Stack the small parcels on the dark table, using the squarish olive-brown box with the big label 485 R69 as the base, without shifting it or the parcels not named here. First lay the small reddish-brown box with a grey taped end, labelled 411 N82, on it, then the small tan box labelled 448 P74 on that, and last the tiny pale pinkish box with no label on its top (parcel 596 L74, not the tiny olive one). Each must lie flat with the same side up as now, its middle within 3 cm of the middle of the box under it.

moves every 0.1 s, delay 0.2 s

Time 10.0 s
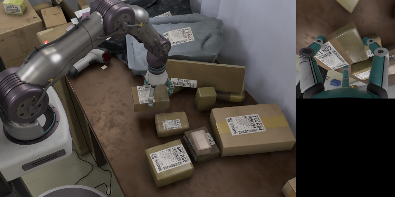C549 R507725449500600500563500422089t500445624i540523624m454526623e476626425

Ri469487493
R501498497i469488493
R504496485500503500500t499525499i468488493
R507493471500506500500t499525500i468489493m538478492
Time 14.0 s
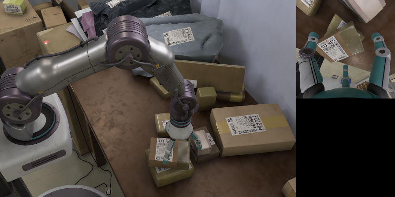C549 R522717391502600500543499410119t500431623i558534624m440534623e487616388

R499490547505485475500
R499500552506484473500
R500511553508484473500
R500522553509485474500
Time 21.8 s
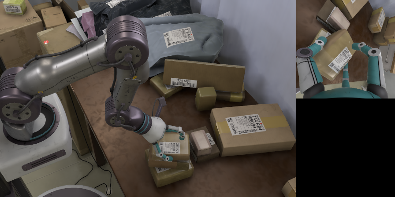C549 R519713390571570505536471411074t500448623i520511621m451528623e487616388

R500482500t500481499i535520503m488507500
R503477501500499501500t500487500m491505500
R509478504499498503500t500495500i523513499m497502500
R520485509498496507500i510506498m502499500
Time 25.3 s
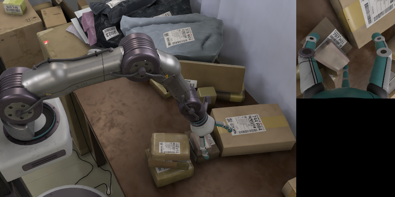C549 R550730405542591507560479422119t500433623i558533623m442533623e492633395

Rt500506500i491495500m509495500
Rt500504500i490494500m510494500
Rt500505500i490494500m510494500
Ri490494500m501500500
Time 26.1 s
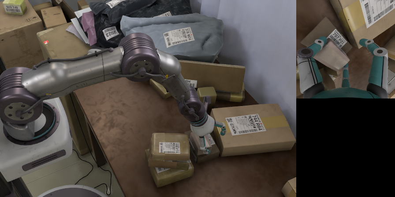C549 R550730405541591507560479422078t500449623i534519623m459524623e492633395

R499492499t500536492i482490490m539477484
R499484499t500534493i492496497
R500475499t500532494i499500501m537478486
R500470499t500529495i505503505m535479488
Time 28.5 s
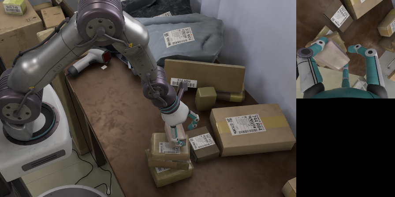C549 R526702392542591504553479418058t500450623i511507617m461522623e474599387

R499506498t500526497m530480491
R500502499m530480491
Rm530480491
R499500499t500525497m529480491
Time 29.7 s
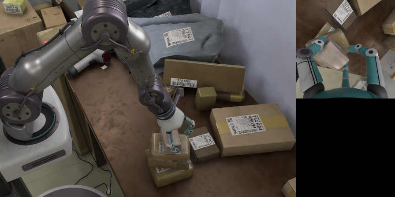C549 R524705390541591503553479418065t500446623i513508618m458524623e476602387

R495457499501500495500t500495500i529517501m493504499
R492458498501500491500t500504501i514508498
R488467498501500488500i506504499
R487478498502500486500t500502500
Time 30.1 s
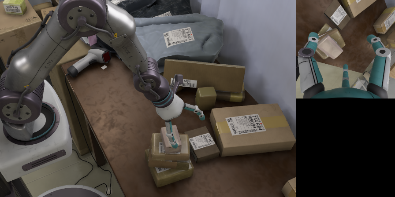C549 R523689390546589504551477417116t500432623i552530624m443533623e467593386

R489486498502500487500
R492492498501500491500
hold
R499500499500500499500
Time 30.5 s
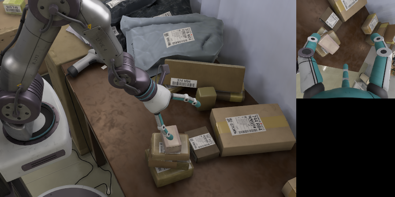C549 R518680390562578505546469417116t500435623i556532624m444532623e456586385

hold
hold
hold
hold
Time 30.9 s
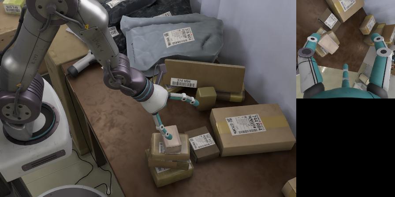C549 R517680390564577505545468417116t500435623i556532624m444532623e455585385

hold
hold
hold
hold
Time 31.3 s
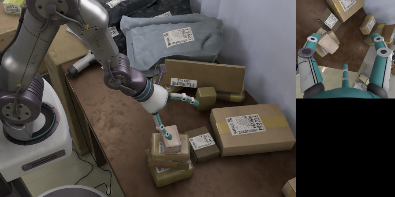C549 R517680390564577505545468417116t500435623i556532624m444532623e455585385

hold
hold
hold
hold
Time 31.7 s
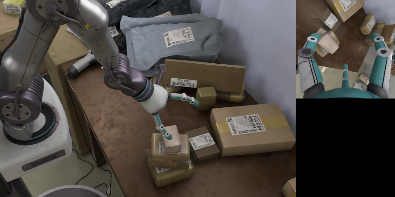C549 R517680390564577505545468417116t500435623i556532624m444532623e455585385

done
